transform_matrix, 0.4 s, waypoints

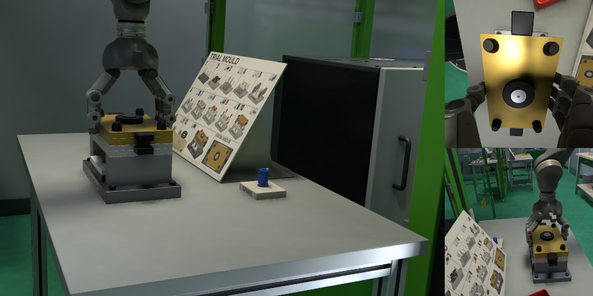R 500 -160 132, 0 0 -100, 99 -17 0, 120, tips 0 -73 177, 30 70 178, 0 71 178, -30 71 178. Camera 41 -1190 340, 55 81 -22, 83 -55 5
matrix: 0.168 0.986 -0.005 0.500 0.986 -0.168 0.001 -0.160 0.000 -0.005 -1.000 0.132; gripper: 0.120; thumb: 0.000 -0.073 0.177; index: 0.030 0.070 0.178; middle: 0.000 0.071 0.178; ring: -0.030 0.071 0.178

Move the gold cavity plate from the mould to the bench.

matrix: 0.168 0.986 0.000 0.500 0.986 -0.168 0.000 -0.160 0.000 0.000 -1.000 0.141; gripper: 0.105; thumb: 0.000 -0.037 0.176; index: 0.030 0.049 0.179; middle: 0.000 0.049 0.179; ring: -0.030 0.049 0.179
